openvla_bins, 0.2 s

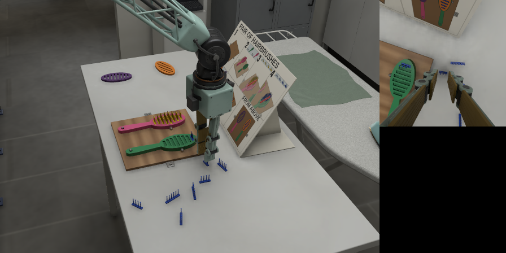R 49 71 1312, -1 80 60, 50 53 -69, 30. Base. Camera 1779, 1 -80 -60

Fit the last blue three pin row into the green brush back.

129 135 133 128 129 129 43 128 128 128
